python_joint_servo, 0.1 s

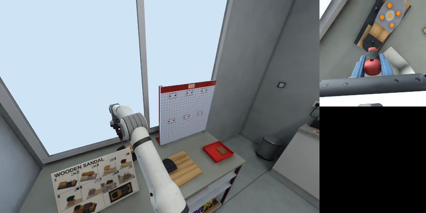R joints -9 51 56 0 72 50, 752 113 278, 1 0 -100, -64 -76 -1, 31. Torso joints 560. Base. Camera 7 112 843, 82 -38 -43, -42 -91 0
arm.servo_j([-0.163, 0.885, 0.986, -0.006, 1.258, 0.865])
arm.gripper.move(0.031)
torso.move(0.560)
base.move(0.000, 0.000, 0.000)

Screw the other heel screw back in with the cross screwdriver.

arm.servo_j([-0.165, 0.890, 0.983, -0.010, 1.259, 1.229])
arm.gripper.move(0.022)
